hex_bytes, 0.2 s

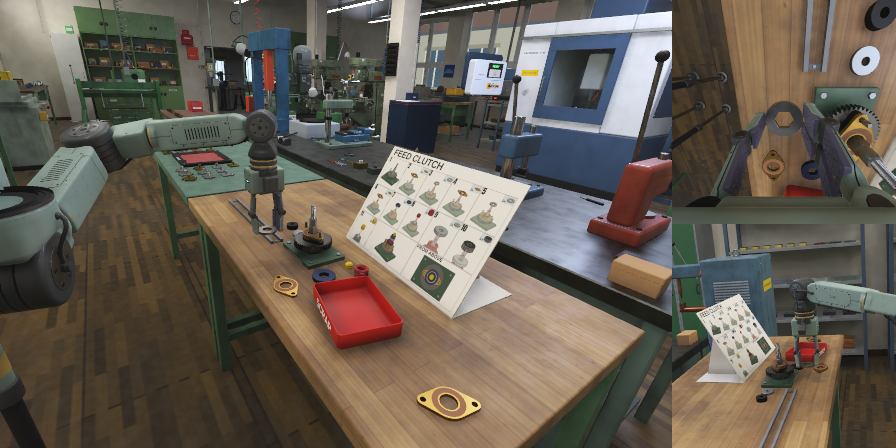R -164 355 809, 1 100 0, 84 -1 54, 47. Base. Camera 1304, 1 39 92, 100 -4 0

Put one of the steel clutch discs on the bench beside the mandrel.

82B7829B5800800800A85800800800
